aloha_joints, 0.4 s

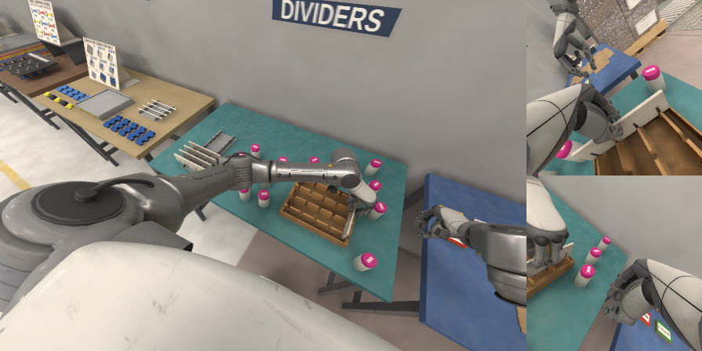R joints 76 85 -124 128 2 -42 112, 513 -359 171, 0 0 -100, 100 0 0, 16, tips 16 35 134, 26 67 135, 7 67 135, -11 44 71. L joints 50 12 -61 88 66 -61 -27, 535 -172 108, 0 -5 -100, 14 99 -5, 1, tips 17 -42 135, 26 -60 135, 7 -59 136, -11 -47 60. Torso joints 906. Base. Camera 123 27 735, 54 24 -80, 41 -91 0
[0.881, 0.203, -1.065, 1.541, 1.158, -1.058, -0.472, 0.01, 0.017, -0.042, 0.135, 0.026, -0.060, 0.135, 0.007, -0.059, 0.136, -0.011, -0.047, 0.060, 1.321, 1.492, -2.171, 2.235, 0.041, -0.730, 1.948, 0.16, 0.016, 0.035, 0.134, 0.026, 0.067, 0.135, 0.007, 0.067, 0.135, -0.011, 0.044, 0.071, 0.906, 0.000, 0.000, 0.000]

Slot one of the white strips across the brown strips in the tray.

[0.848, 0.177, -1.090, 1.459, 1.152, -1.006, -0.540, 0.00, 0.015, -0.057, 0.130, 0.024, -0.052, 0.133, 0.007, -0.052, 0.132, -0.011, -0.047, 0.060, 1.321, 1.491, -2.171, 2.235, 0.041, -0.730, 1.948, 0.16, 0.016, 0.035, 0.134, 0.026, 0.066, 0.135, 0.007, 0.067, 0.135, -0.011, 0.043, 0.072, 0.906, 0.000, 0.000, 0.000]
